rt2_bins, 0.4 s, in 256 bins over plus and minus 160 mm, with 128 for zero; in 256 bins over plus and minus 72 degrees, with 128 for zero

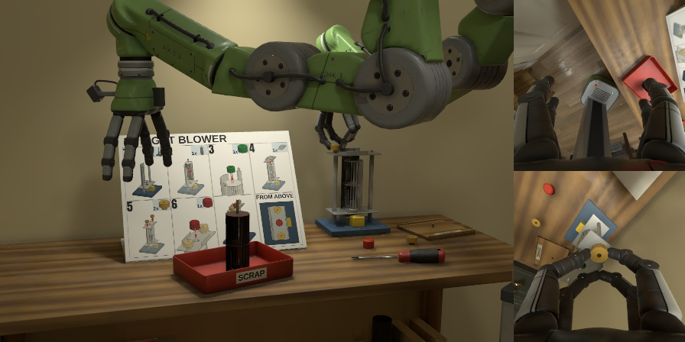R 596 -401 1080, 3 -14 -99, 99 16 1, 19, tips 18 -18 145, 18 18 146, -18 5 141, -18 -5 142. L 516 280 1113, 0 0 -100, 45 -89 0, 126, tips 18 74 147, 18 -74 147, -18 -74 147, -18 74 147. Base. Camera -372 916 1298, 68 -71 -18, -72 -69 0

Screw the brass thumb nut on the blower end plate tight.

0 118 131 128 128 128 42 246 128 128 128 128 128 128 128 128 128 128 128 128 128 128 128 128 128 128 0 128 128 128 128 128 128 128 128 128 128 128 128 128 128 128
